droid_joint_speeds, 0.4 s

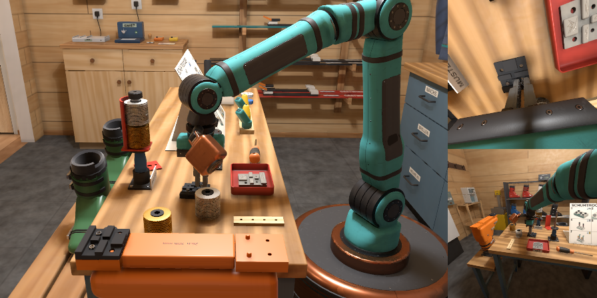R joints 44 5 107 0 68 -60, 509 -432 839, 0 0 -100, -28 96 0, 8. Camera 1338 -55 1292, -87 -33 -37, -36 93 1

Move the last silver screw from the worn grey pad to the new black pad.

[-0.01, 0.01, 0.03, 0.00, -0.04, 0.01, 0.95]
